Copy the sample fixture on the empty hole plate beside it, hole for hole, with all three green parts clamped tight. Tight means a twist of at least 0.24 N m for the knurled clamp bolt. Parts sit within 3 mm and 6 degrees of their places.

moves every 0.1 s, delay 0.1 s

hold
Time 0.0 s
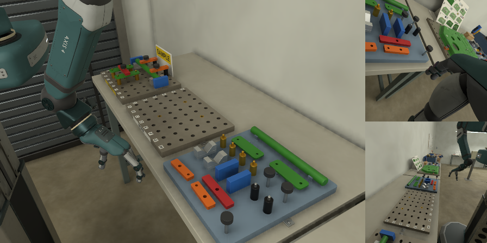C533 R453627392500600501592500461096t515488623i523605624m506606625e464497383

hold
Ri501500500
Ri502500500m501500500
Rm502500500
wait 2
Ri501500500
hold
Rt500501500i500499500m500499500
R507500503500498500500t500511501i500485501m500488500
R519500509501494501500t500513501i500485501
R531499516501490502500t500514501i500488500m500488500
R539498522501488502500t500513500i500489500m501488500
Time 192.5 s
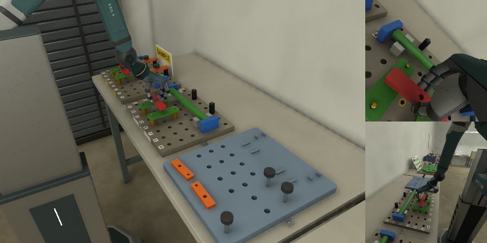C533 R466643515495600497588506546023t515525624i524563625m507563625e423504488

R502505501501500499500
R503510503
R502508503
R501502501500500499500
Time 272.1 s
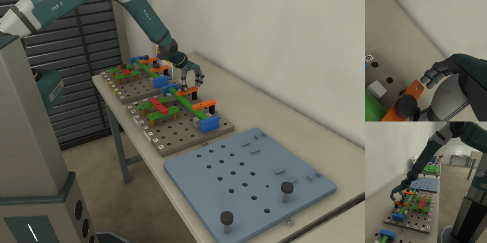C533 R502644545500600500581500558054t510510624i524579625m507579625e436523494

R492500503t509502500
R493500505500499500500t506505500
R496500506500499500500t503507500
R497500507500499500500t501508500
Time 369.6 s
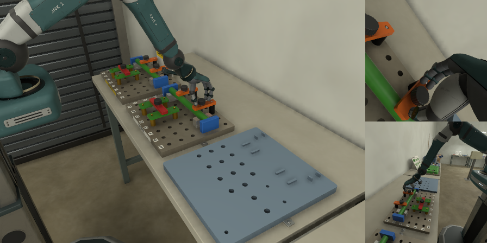C533 R511644510509599490577499564046t515516624i524577626m506577626e446517471

R498501501492485492500
R498501501492486491500
R498501501493486491500
R497500501493486490500
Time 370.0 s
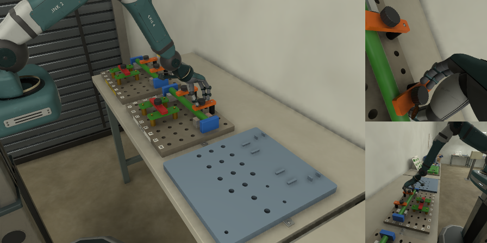C533 R511644511525595483561498579046t515516624i524577626m506577626e445517472

R497500501493487491500
R498500501494489492500
hold
R500501500499498499500
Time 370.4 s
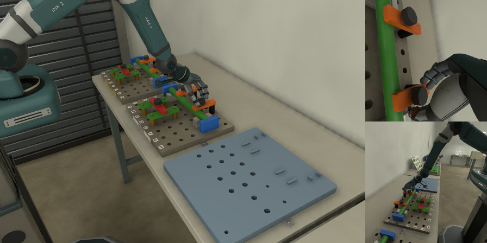C533 R511644511539590479547500588046t515516624i524577626m506577626e445517473

hold
hold
Rt500505500i500494500m500495500
hold
Rt500505500i500494500m500494500
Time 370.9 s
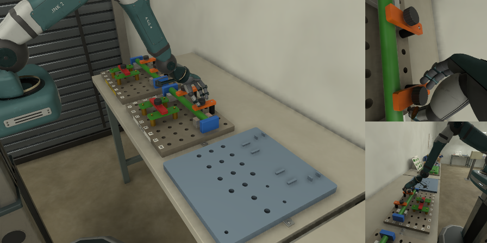C533 R511644511540589479547500589041t515519624i524574626m506575626e445518473

Rt500504500i500494500m500494500
Rt500504500i500494500m500494500
Rt500504500i500494500m500494500
Rt500504500i500498500m500494500
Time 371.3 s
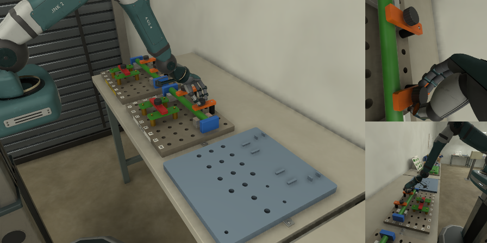C533 R511644511540589479547500588030t515523624i524568626m506568626e445518473

Rt500499500m500494500
Rt501510498i499493498m500496498
Rt502524493i498486496m499490495
Rt504537485i497480493m499484491
Rt503533488i497483494m499485493
R500499499501501501500t504533488i497481494m500484493
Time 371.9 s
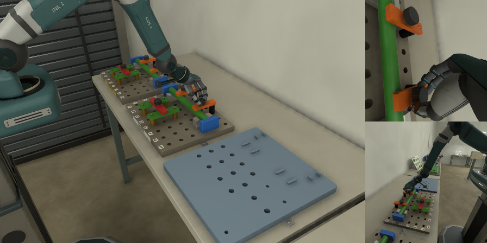C533 R511644511540589479547500588024t515526624i524565626m506564625e445518473

R501499499503505504500t504533487
R502499499505510508500t504535486i497480493m499483492
R502499499506513510500
R502499498507514510500t506537485
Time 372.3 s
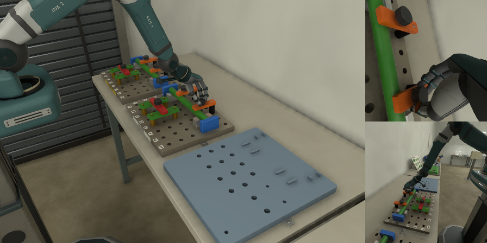C533 R511644511530593481555499584023t513526624i525564626m506564625e445517473

R502499498508514509500t508538483i496480492m500483492
R502498498508515509500
R502498497508515509500t511538484
R502499497508516508500
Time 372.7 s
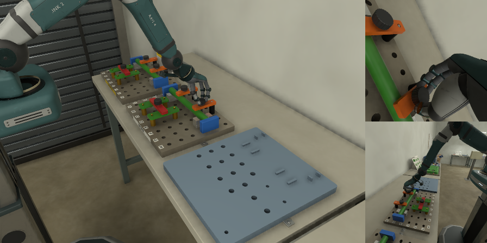C533 R511644511513598488573499568022t509527624i526563625m507564624e446517471

R502499497509516507500
R502499497509516507500t515537484
R501499496509516506500
R501499496510516506500t518537484m499482492
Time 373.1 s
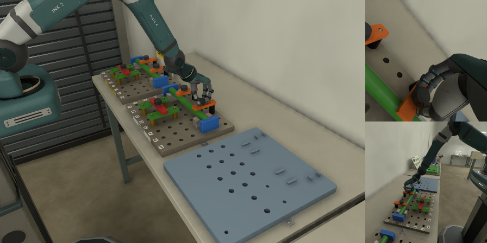C533 R511644511501600499586499551021t507528623i526562625m507565625e446518470

R501499496510516505500
R501499496511516505500t520537484i494481492m498481492
R500499496511516504500
R500500496511516504500t522536484i494480492
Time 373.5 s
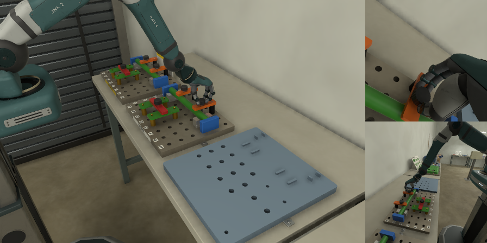C533 R511644511497599512594499533020t505529623i526563625m506565625e447518470

R500500495512516503500
R500500495513516502500t524536483m500480491
R500501496513516501500
R499501496513515501500t525535483i496477490
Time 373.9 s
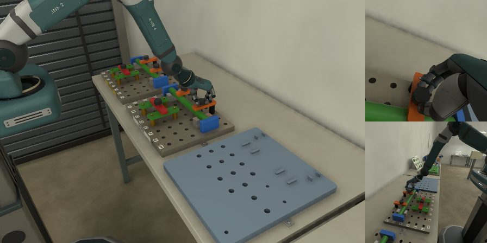C533 R511644510498596529599499512020t505530622i525564626m506565625e447518469

R499501497512513501500
R500501498509510501500t525534484i494476489m499479490
R501500499506506500500t524533485i492474488
R501500500
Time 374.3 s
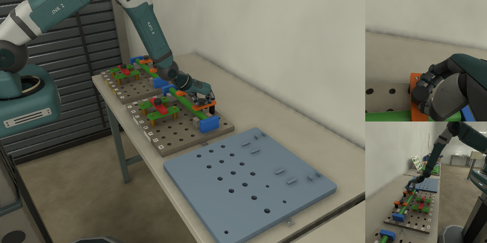C533 R511645509501591542600500496019t506532622i525566626m508565625e448518468

Rt524532485i496473489m497478489
hold
Rt517523492i496481493m497484493
Rt504507498i496494498m498495498
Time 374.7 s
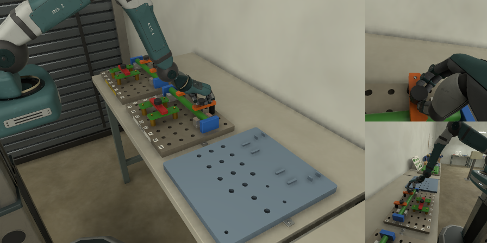C533 R511645509502590543600500495018t508532622i528565626m509565625e448519468

Rt499499500i497502500m500502500
R500499502t500497500i499503500m501504500
Rt502495501i499505500m501505500
Rt507485502i499512499m499513500
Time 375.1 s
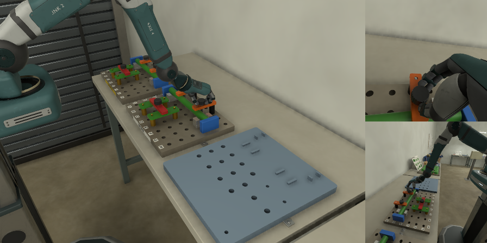C533 R511644509502590544600500495025t505529622i524569626m509568626e448519468

Rt510484502i499509499m499513499
R501500499t507490501i500505499m498506499
Rt503498501m499499500
Ri500499500
